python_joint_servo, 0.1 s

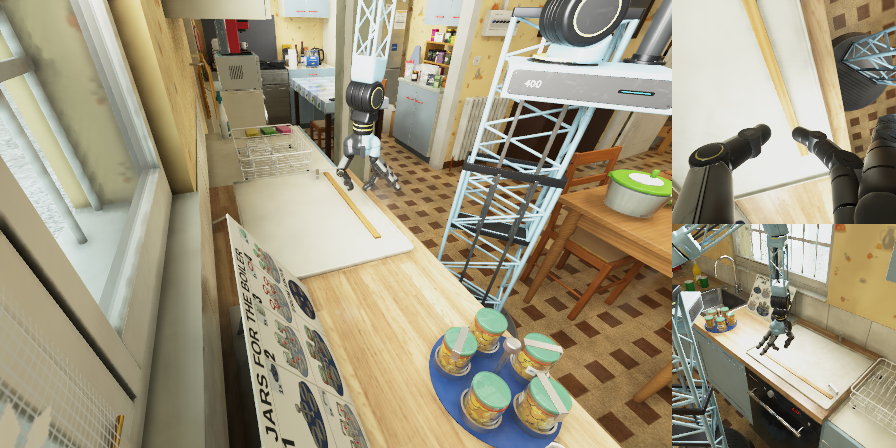R joints 71 54 7 122 -51 7 -129, 275 -457 129, 0 0 -100, -40 91 1, 27, tips 0 -29 175, 30 121 160, 0 21 177, -30 121 160. Torso joints 874. Camera 1113 -154 589, -75 -34 -57, -43 90 2
arm.servo_j([1.233, 0.947, 0.116, 2.125, -0.897, 0.125, -2.258])
arm.gripper.move(0.027)
arm.move_thumb(0.000, -0.029, 0.175)
arm.move_index(0.030, 0.121, 0.160)
arm.move_middle(0.000, 0.021, 0.177)
arm.move_ring(-0.030, 0.121, 0.160)
torso.move(0.874)

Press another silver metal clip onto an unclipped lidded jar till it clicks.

arm.servo_j([1.380, 0.977, 0.187, 2.050, -0.896, 0.203, -2.401])
arm.gripper.move(0.006)
arm.move_thumb(0.000, -0.017, 0.172)
arm.move_index(0.030, 0.120, 0.161)
arm.move_middle(0.000, 0.005, 0.171)
arm.move_ring(-0.030, 0.120, 0.161)
